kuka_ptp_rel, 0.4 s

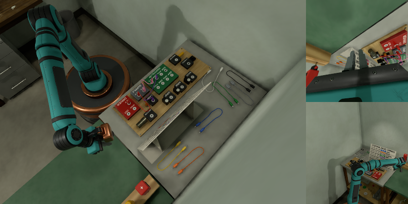R joints 16 7 98 27 77 -99, 724 -91 129, 12 43 -90, -97 25 -1, 12. Camera 1059 23 1019, -39 18 -90, 55 84 -7

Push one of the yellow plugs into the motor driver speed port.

PTP_REL {A1 0.91, A2 5.01, A3 -3.49, A4 7.34, A5 -2.04, A6 2.67}
